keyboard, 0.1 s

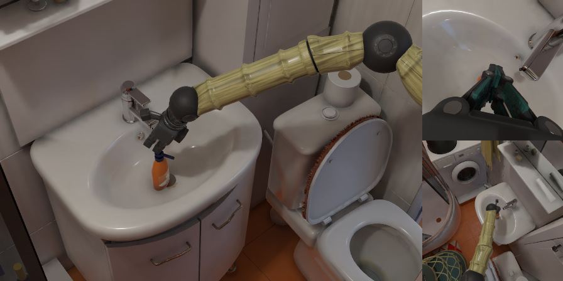R -123 1274 1040, -40 90 17, 39 0 92, 0. Camera 1317, 2 77 64, 100 -3 0

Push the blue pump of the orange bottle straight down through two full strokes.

-
